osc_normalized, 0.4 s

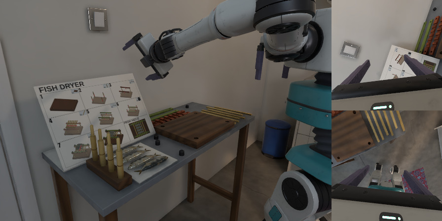R 303 38 261, 0 0 -100, 0 -100 0, 128. L 352 609 331, 94 24 -25, -7 -58 -81, 128. Base. Camera -481 731 412, 92 -25 -31, -27 -96 0

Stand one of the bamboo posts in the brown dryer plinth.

[0.000, 0.000, 0.000, 0.000, 0.000, 0.000, -1.00, -0.165, 0.344, 0.026, -0.588, -0.058, 0.564, -1.00, 0.000, 0.000, 0.000]
